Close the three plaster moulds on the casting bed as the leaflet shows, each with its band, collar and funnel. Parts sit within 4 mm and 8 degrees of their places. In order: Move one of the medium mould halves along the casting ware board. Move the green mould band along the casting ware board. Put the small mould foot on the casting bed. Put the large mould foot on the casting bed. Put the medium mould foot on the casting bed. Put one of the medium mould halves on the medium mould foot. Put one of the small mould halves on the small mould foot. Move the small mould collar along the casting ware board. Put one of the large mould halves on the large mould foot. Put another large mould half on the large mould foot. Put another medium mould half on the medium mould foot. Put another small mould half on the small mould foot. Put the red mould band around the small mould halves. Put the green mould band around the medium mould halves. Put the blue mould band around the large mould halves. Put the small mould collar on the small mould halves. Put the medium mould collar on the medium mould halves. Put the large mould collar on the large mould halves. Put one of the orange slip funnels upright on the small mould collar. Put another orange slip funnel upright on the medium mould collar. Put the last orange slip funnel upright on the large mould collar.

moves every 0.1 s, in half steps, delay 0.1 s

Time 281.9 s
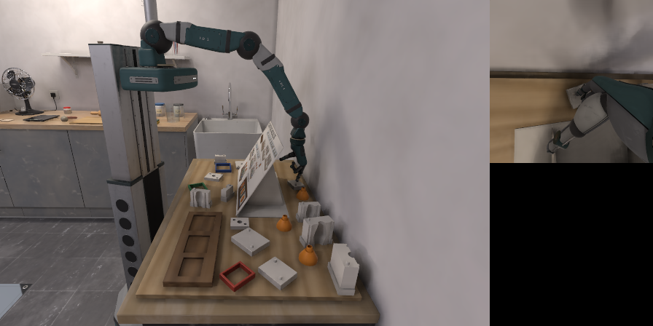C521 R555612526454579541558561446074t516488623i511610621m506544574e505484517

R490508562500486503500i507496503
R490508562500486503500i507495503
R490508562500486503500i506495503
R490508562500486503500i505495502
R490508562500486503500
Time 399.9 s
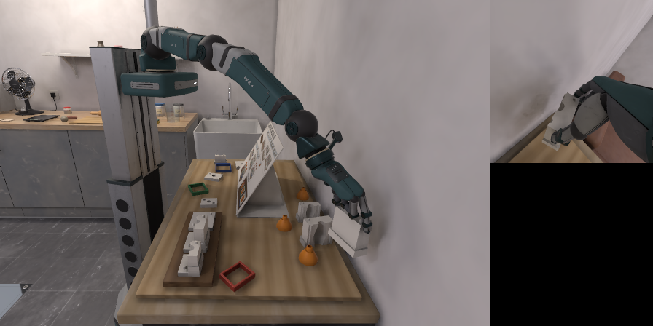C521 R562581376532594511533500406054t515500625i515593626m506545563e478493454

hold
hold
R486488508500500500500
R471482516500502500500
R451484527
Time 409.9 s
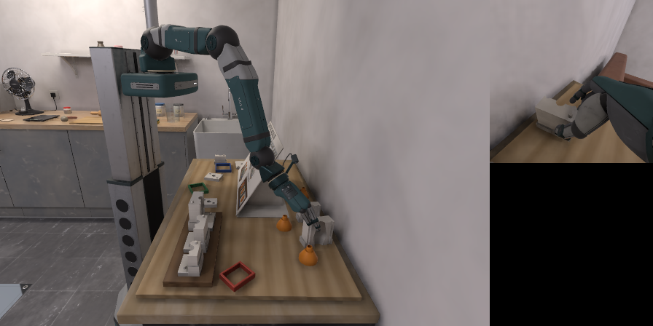C521 R551608413553584512523500403036t515512624i515583625m506544574e484487459

Ri500495500m500500501
Rt500504500i500495500m500500499
Rt500503500m500500499
R503502500t500504500i500495500
R504502501t500504500i500495500m500500501
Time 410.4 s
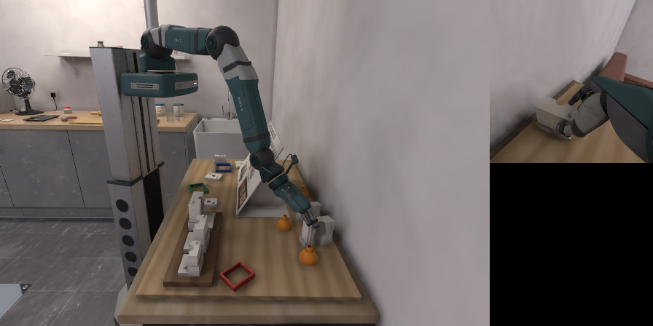C521 R551608412553584512523500403026t515518624i515575625m506544574e484487459

R504502501t500504500i500495500
Rt500504500i500495500
Rt500504500i500495500
Rt500504500i499500500
Rt500501500i500501500
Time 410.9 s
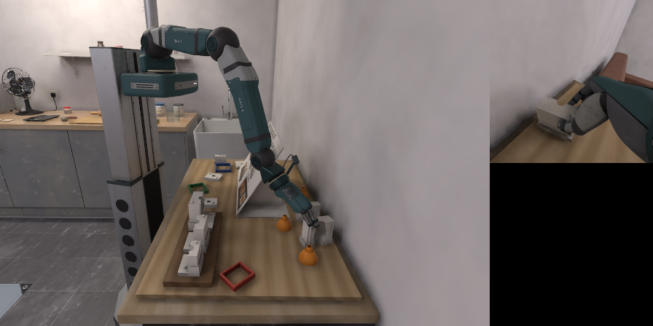C521 R552608413553584513524500403018t515523625i515569626m506543574e484488460

Rt500503499i500494499m500500499
Rt500506499i501489498m500500497
Rt500509498i501487497
Rt501510498m500500497
Rt501511497i502489497m500500497
Rt501511498m500500497
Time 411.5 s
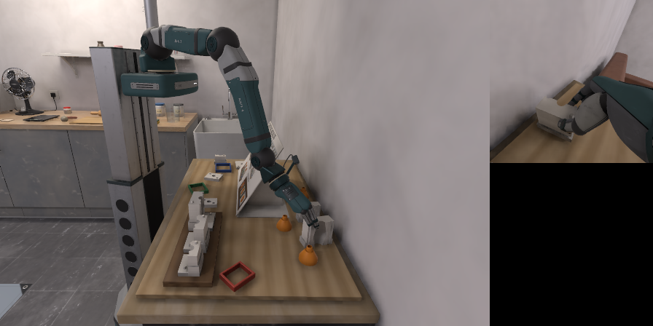C521 R552608413553584513524500403017t515524624i515568625m506544571e484488460

Rm500500497
Rm500500497
hold
Rm500500497
R497500500
R480500497500502500500t500510498i501490498m500500497
R463500494500504500500t500509498m500501498
R455500491500506500500i501491498
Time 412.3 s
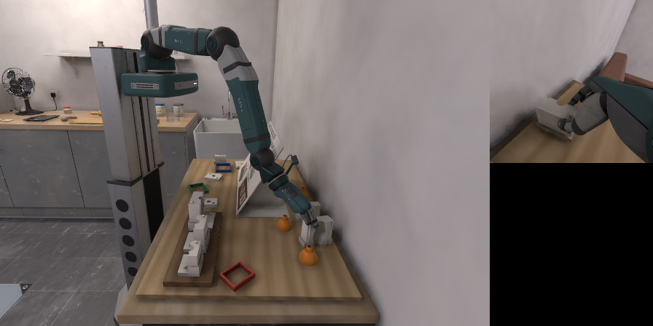C521 R551608412553584512523500403017t516524624i516568625m506544565e484487459

R453500492500506500500m500501499
R452500491500506500500
R452500491500508500500
R452500491500508500500t500508498
R451500492501508501500
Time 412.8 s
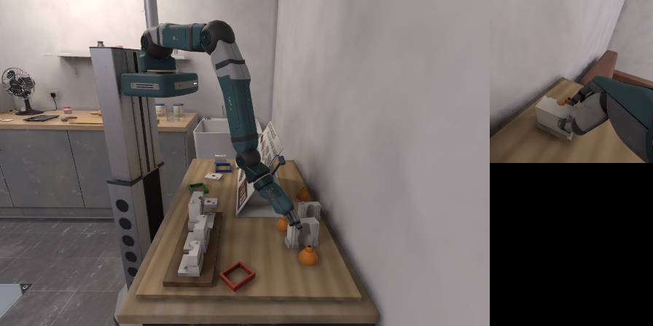C521 R538608410554584509517500401017t516524624i516568626m506545563e480484455

R453500492500506500500
R452500491500508500500
R452500491500508500500
R452500491500508500500
R453500492500508500500
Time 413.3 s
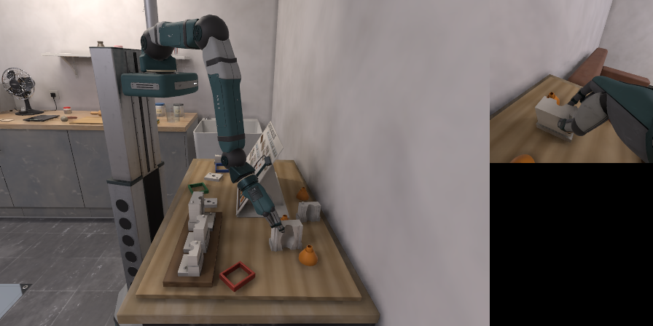C521 R526608408554584505510500400018t516523624i516568625m506545563e476481451

R456500492500508500500
R468500498500508497500
R480500502502508493500
R490502507500510486500
R494502506499512482500
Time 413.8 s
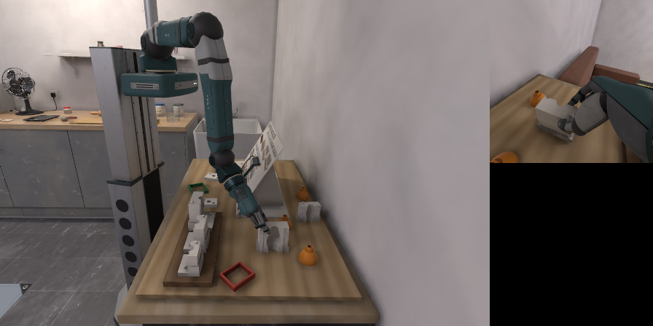C521 R517608407556583502503500400018t515523624i516568625m506545563e472480448

R497502506500512480500
R496504504500512480500
R497502503499508484500
R497502503499506487500
R499502501499504490500
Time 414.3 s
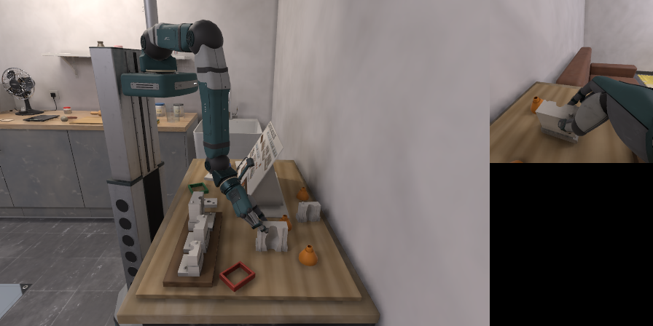C521 R516608408569572495493500400017t515524624i516568625m506545563e472485448

R499502501499504493500
hold
hold
Rt501506499i500494498
Rt500502500i500498500
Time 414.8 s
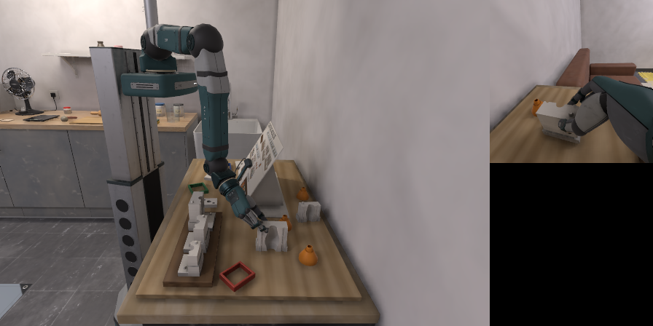C521 R516609408572569493490500400017t515524624i516568625m506545563e472487448

Rt500499500i500501500
Rt500496500i501503500
Rt500495500i500504500
Rt500494500i500506500m500499505
Rt500498500m500499506
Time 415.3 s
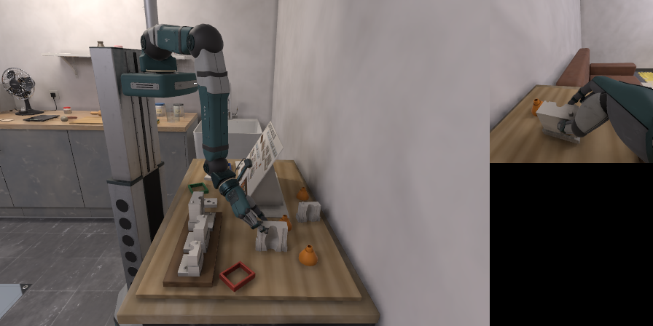C521 R516609408572569493490500400023t515520624i516572626m506545563e472487448

Rm500500506
R501496499m500500506
R500484500m500500505
R500468500m500499504
R500462500499498501500
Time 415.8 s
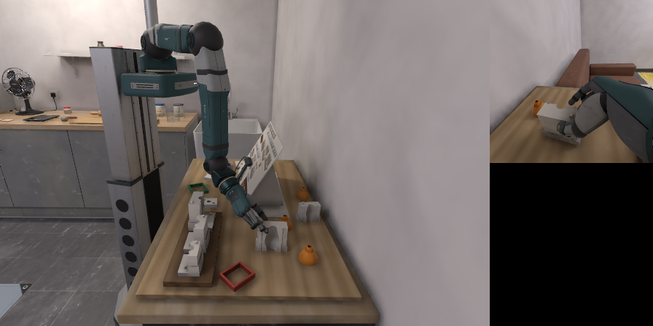C521 R516607408572569493490500400026t515518624i516576626m506544572e472486448

R503462500497496506500m500500501
R504474501493490510500
R506486500488486514500
R506494500485482520500
R507492502483480522500
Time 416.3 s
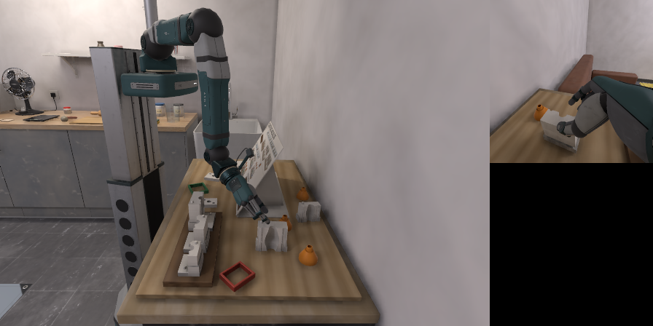C521 R517600408567574493498493400026t515518624i516576626m506544574e472478449

R507492502480478525500
R507492502481476527500
R507492502481476527500
R510492502481476524500
R510492502481476524500
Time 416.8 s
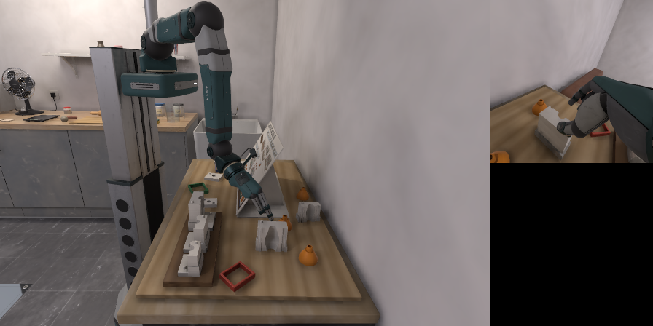C521 R518598408549587491522478405026t515518624i516576626m506544574e473474450

R508492503481476524500
R507494502481476524500
R507494502480476525500i499499500
R507494502480476525500
R507494504481476524500
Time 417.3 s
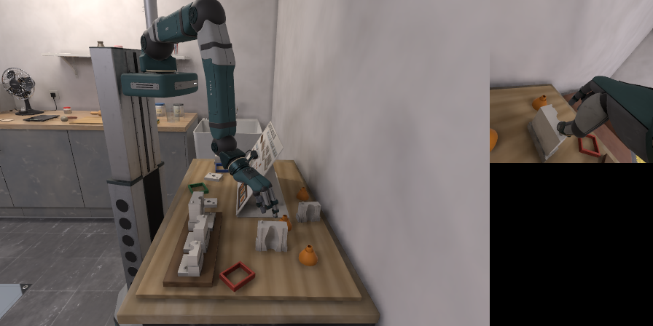C521 R519597408531594484548470417026t515518624i515575626m506544574e474471451

R508496503481476524500
R508498503481476524500
R508498503481476524500
R507498504481476524500
R506500503481476524500
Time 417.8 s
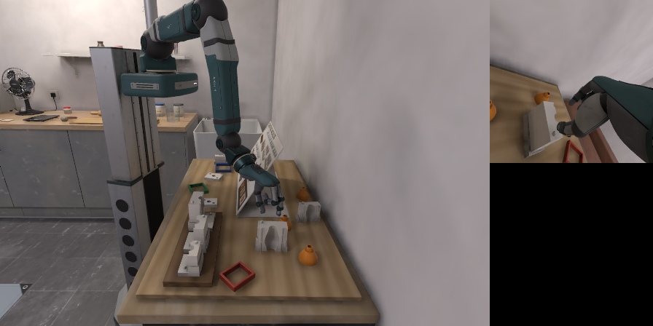C521 R520596408515595472571470436026t515518624i515575626m506544574e476469453

R506500503480474522500
R507502504480474522500
R506502506480474522500
R504504504480476522500
R506504503480476522500
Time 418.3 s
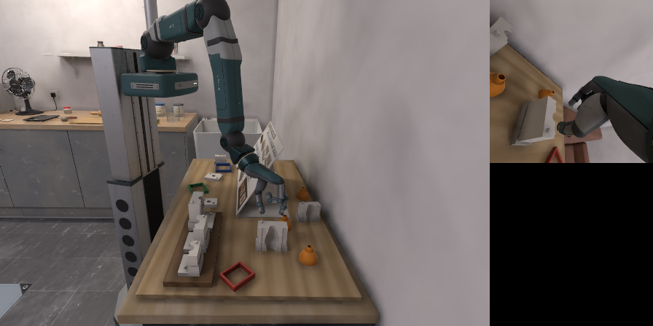C521 R521596408504590457589477460026t515518624i515575626m506544574e477468455

R506506503480474522500
R504506504480474522500
R504504504481476521500
R504504504483478519500
R503504503486482517500
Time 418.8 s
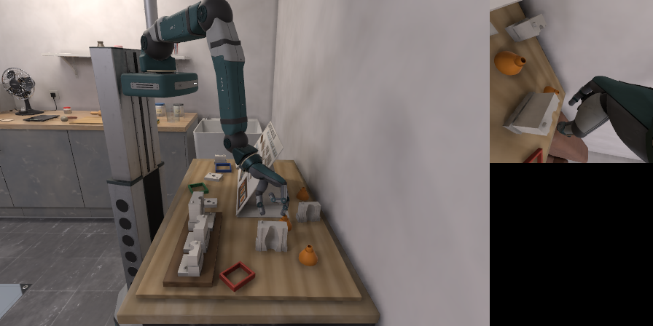C521 R522597409498581441598491484026t515518624i515575626m506544574e479469456

R503506503487486512500
R501510501490488510500
R501516501493492507500
R500516500
R500512500
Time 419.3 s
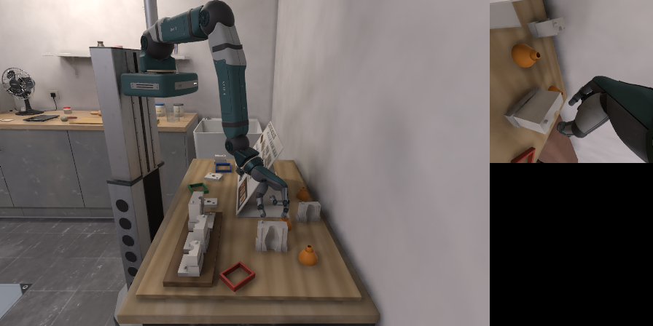C521 R522600409497575434600500495026t515518624i515575626m506544574e480472457

R500506500500500500500
hold
hold
R500502500t500494501i500506500
R500506500t500482501i500518500
R499516501t501475500i501526499
